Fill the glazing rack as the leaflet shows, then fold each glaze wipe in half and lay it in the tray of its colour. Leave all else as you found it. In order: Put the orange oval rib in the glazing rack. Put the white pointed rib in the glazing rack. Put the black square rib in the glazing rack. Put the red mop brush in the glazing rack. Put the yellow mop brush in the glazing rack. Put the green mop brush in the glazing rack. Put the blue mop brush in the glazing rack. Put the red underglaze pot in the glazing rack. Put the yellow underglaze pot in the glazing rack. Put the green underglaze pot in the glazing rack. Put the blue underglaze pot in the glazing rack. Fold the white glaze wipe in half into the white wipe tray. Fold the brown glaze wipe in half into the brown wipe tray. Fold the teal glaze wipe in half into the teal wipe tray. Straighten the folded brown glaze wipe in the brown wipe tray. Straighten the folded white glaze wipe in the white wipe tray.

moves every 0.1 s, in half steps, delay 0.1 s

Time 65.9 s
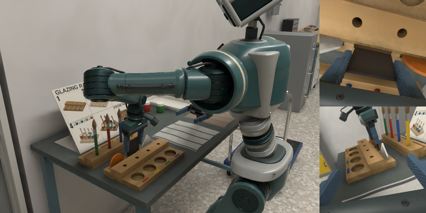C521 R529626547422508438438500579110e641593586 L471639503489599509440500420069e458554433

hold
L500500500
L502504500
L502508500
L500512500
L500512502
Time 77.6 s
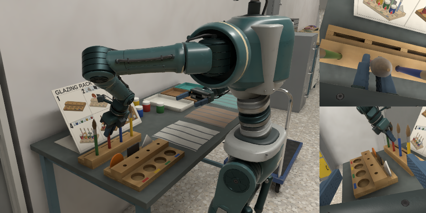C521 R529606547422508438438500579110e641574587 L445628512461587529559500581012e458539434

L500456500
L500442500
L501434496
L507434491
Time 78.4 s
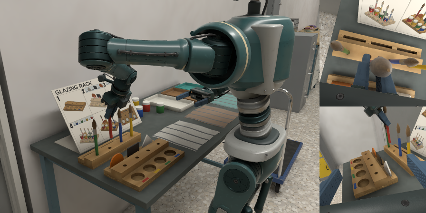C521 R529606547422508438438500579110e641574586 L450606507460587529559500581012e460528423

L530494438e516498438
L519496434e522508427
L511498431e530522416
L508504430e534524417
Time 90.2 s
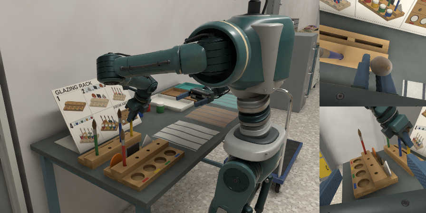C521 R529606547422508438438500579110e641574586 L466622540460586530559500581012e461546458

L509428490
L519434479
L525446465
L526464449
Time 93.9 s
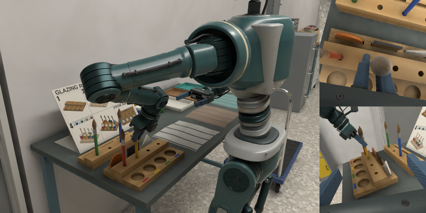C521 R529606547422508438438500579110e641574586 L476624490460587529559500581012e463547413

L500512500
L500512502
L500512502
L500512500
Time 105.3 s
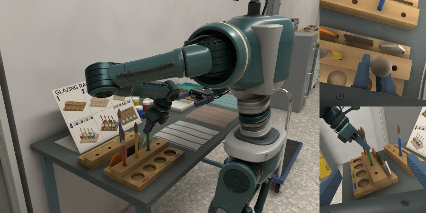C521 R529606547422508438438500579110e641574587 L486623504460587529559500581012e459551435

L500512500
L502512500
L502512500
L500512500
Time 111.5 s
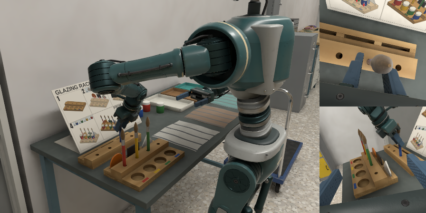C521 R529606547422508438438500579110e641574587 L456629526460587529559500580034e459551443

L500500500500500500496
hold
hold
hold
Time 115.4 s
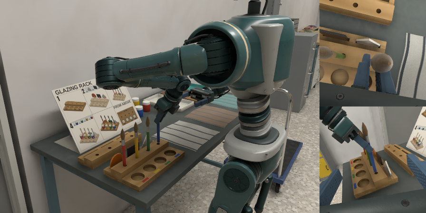C521 R529606547422508438438500579110e641574586 L497617517460587529559500580011e461551456

L498502502
L496506503
L496510503
L498512500
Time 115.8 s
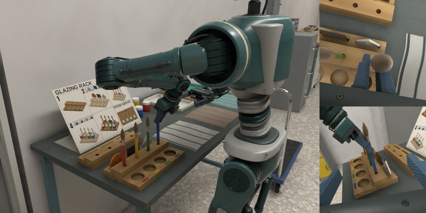C521 R529606547422508438438500579110e641574586 L497617517460587529559500580011e461551456

L500512500
L500512500
L500512500
L500512500e501500504
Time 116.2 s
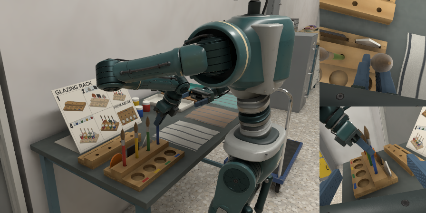C521 R529606547422508438438500579110e641574586 L496620517460587529559500580011e462553456

L500512500
L498512500
L500512500
L500512500
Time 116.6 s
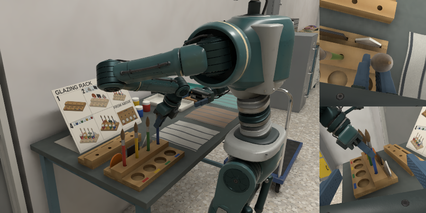C521 R529606547422508438438500579110e641574586 L496623517460587529559500580011e462553456

L500510500
L500512500
L500512500
L500514500
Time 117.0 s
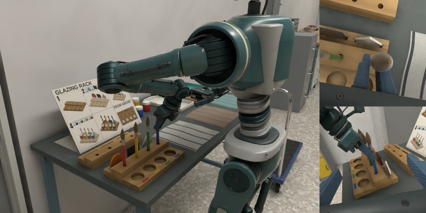C521 R529606547422508438438500579110e641574586 L496625518460587529559500580011e462555456

L500512502
L500512502
L500510500
L500510500
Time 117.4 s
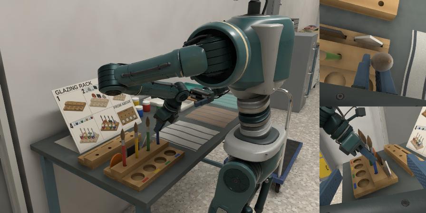C521 R529606547422508438438500579110e641574586 L496628518460587529559500580011e463556457

hold
hold
L500500500
hold
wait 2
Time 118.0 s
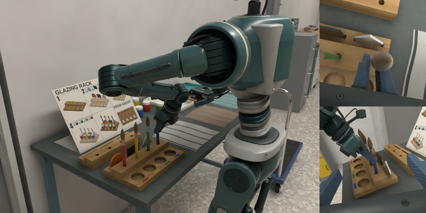C521 R529606547422508438438500579110e641574586 L496629518460587529559500580011e463557457

hold
hold
L500500500500500500533
hold
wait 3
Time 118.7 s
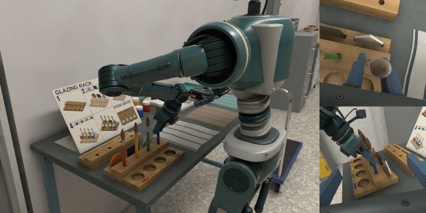C521 R529606547422508438438500579110e641574586 L496629518460587529559500580034e463557457

hold
hold
hold
hold
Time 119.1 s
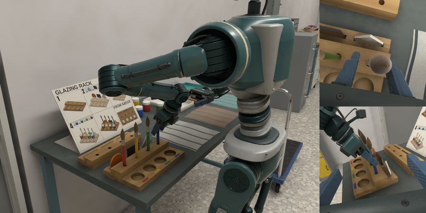C521 R529606547422508438438500579110e641574586 L496629518460587529559500580044e463557457

hold
hold
hold
hold
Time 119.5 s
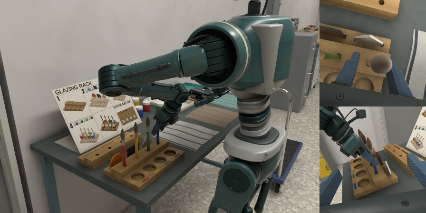C521 R529606547422508438438500579110e641574586 L496629518460587529559500580044e463557457

hold
hold
hold
hold
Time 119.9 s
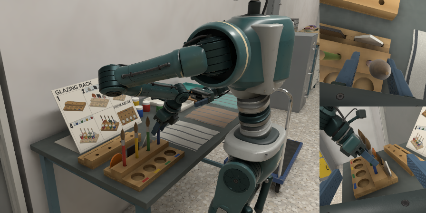C521 R529606547422508438438500579110e641574586 L496629518460587529559500580044e463557457

L507486495497500496500
L514468489494500491500
L522444484489500484500
L521426482484500480500
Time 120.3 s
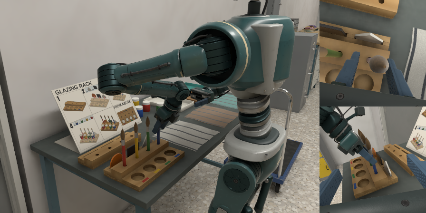C521 R529606547422508438438500579110e641574586 L498626517463589527560500580044e462555456

L510412486484500478500
L495408493484500478500
L483408493484500478500
L475410486484500480500
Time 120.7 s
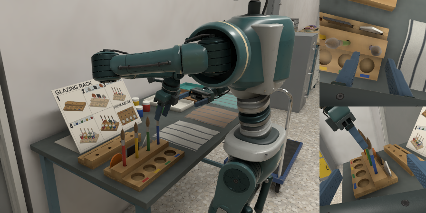C521 R529606547422508438438500579110e641574586 L500609514476595518560500580044e459544452

L464426468487500484500
L454444447492500489500
L448456432495500493500
L447462426495500495500
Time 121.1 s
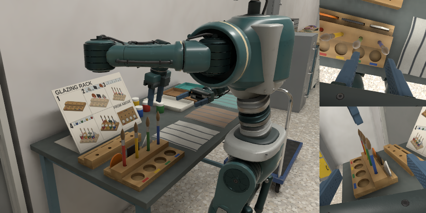C521 R529606547422508438438500579110e641574586 L493593508488599509560500580044e458534439

L446466424495500495500
L448468424495500495500
L448468422495500495500
L446466422495500495500
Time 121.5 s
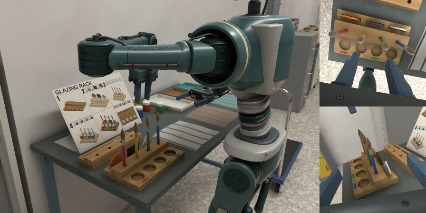C521 R529606547422508438438500579110e641574586 L480584490492600506560500580044e463532412

L448468422495500497500
L450468419495500497500
L454470419495500497500
L455470416497498496500
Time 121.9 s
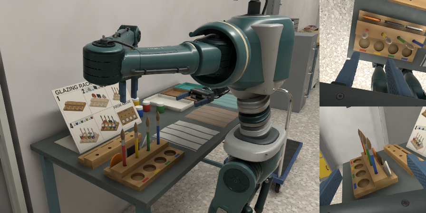C521 R529606547422508438438500579110e641574586 L470577473495600503560500580044e472532394

L459472416497498496500
L461470415
L463470415496500499500
L465470415496500499500
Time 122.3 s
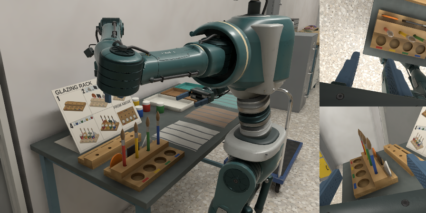C521 R529606547422508438438500579110e641574586 L462572458498600502559499580044e480533384

L469470412497500496500
L470472410
L469474414498500498500
Re500500500 L468478422e526514483
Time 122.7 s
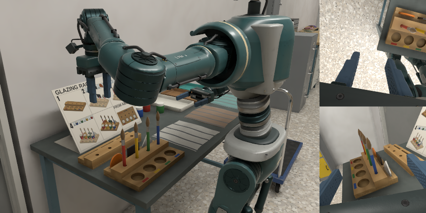C521 R529606547422508438438500579110e641574586 L455565439499600501560499580044e490535376

L475484439498500498500
L484488456
L494494475
L497498492498500500500
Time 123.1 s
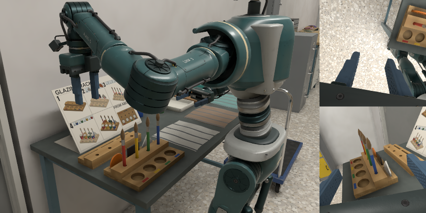C521 R529606547422508438438500579110e641574586 L450561425501600500560499580044e495537372

hold
hold
hold
R500500500502500502500 L502500500
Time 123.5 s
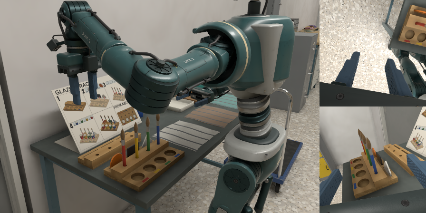C521 R529606547422508438438500579110e641574586 L450561425501600500560500580044e495537372

R498502500507498505500
R494502501514496508500
R492504503520494513500
R490506504527492518500e487502506
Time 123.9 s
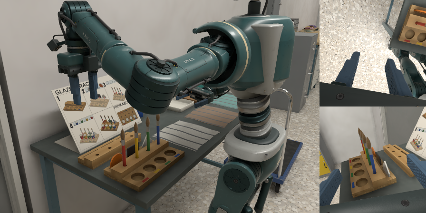C521 R528606547423509437437492577110e640575586 L450561425500600500560500580044e495537372

R489506506534490523500e481502509
R485508507542488529500e478504512
R481510507548486532500e475506510
R479512510555482535500e471504511
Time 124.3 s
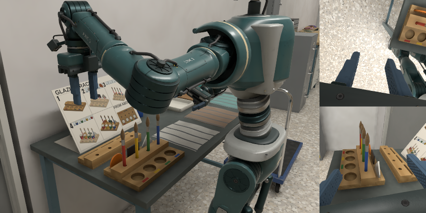C521 R525608548426512434435461566110e636576589 L450562425501600500560500580044e495537372

R478512512560480541500e468504514
R474514515564476544500e466502514
R472516517569474547500e462502515
R470516523576470550500e458498517
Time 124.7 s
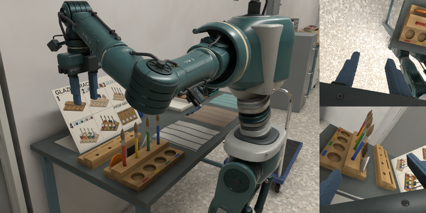C521 R521610550430520431444426536110e631577591 L450561425500600500560500580044e495537372

R468518528578466552500e455496520
R465516532582462551500e453490520
R464518537584460553500e451486521
R461516543586454554500e449484521
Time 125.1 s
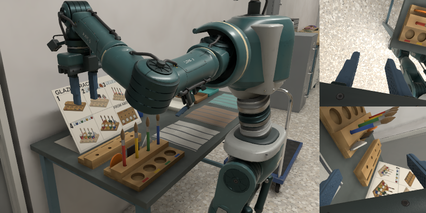C521 R514614556437535430475406476110e622576594 L450561425500600500560500580044e495537372

R462512549588450552500e449480521
R459508558590448550500e447474521
R459504566591444547500e446468519
R458498574591442543500e446466519
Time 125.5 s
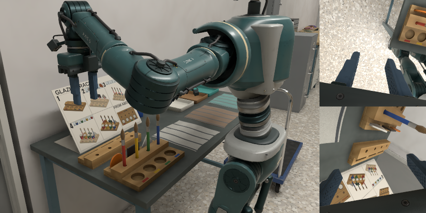C521 R506617566444555438525440424110e611572599 L450561425500600500560500580044e495537372

R457490580590440537500e448462517
R458484586591438533500e450458517
R459474592590438527500e452454514
R463468594587438522500e458454513
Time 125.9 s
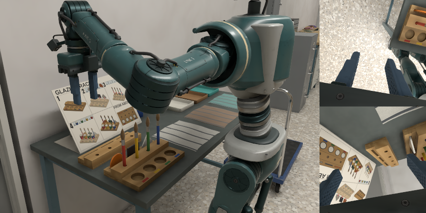C521 R497615583449575457569506428110e600564602 L450561425500600500560500580044e495537372

R464456597584440516500e459450511
R468450597581442511500e463450508
R472440596578446505500e466448506
R477438591575450499500e470450503
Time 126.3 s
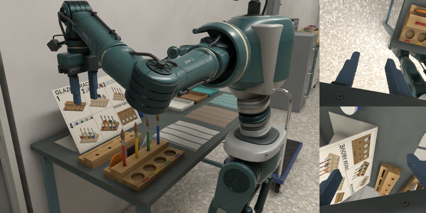C521 R489605606452587489588547488110e590551605 L450561425500600500560500580044e495537372

R479432589570454496500e474450502
R484428584566458493500
R487426577559464490500
R491428568553468489500
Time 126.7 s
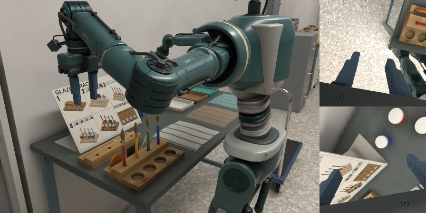C521 R485593622454587514585539534110e586544605 L450562425500600500560500580044e495537372

R494434560549474488500
R497440551541478489500
R499448541533482488500
R500456535527486489500
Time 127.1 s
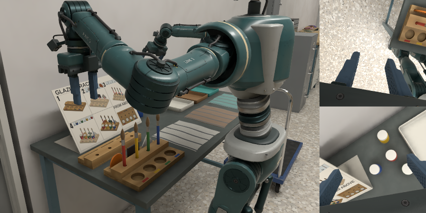C521 R484579634456583535578515561110e582537605 L450561425500600500560500580044e495537372

R500466524521490492500
R501478516513494496500
R499488508508498499500
hold
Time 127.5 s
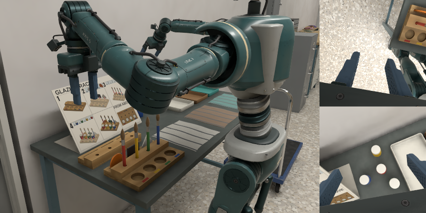C521 R484571640458579545573500568110e581533604 L450561425500600500560500580044e495537372

hold
hold
R500502500 L500502500
R500508500e500500500 L500508500e500508500
R500518500e500510500 L500518500e500518500
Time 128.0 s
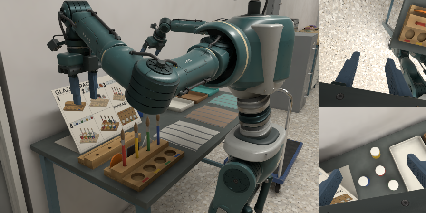C521 R484571640458578546573500568110e581533604 L450562425500600500560500580044e495537372

R500528500e500524500 L500526500e500528500
R500536500e500536500 L500534500e500534500
R500544500e500542500 L500544500e502540500
R500550500e500546500 L500552500e504542497
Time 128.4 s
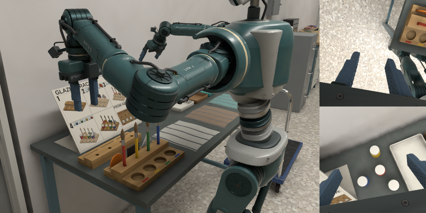C521 R484577640458578545573500568110e581540604 L450568425500600500560500580044e495544372

R500550500e500546500 L500552500e502544498
R500548500e500546500 L500548500e500546500
R500546500e500546500 L500546500e500548500
R500546500e500548500 L500546500e500548500
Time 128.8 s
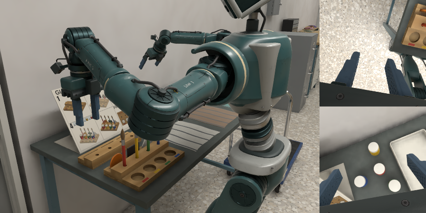C521 R484587640458578546573500568110e581547604 L450578425501600499560500580044e496552372

R500544500e500548500 L500544500e498546500
R500548500e500548500 L500548500e500548500
R500548500e500546500 L500548500e500548500
R500548500e500548500 L500548500e500548500
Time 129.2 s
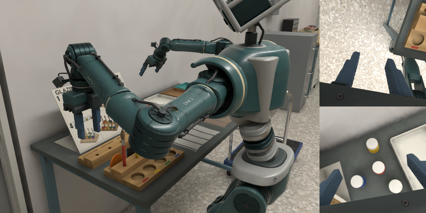C521 R484598641458578546573500568110e581560604 L450589425501600500560500580044e496564372

R500546500e500546500 L500546500e500546500
R500548500e500546500 L500546500e500546500
R500546500e500546500 L500546500e500546500
R500544500e500546500 L500546500e500546500
